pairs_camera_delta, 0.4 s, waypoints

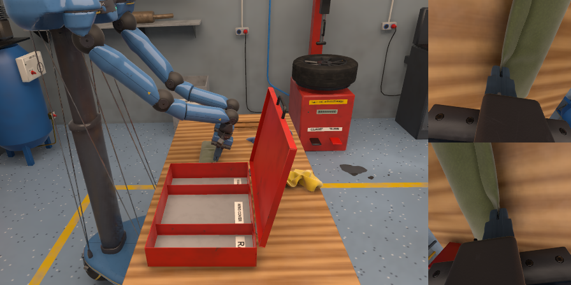R 10 74 1594, -29 85 45, 96 28 8, 2. L 23 7 1726, -29 84 46, -95 -29 -8, 2. Base. Camera 834, -4 -89 -45

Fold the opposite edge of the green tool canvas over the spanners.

R: position x=+0 y=+13 z=+7 rotation rx=+0.0 ry=-0.3 rz=+0.7 grip=-2 | L: position x=+0 y=+13 z=+8 rotation rx=-0.1 ry=-0.3 rz=+0.5 grip=-1 | base forward=+0 left=+0 turn_left=+0.0
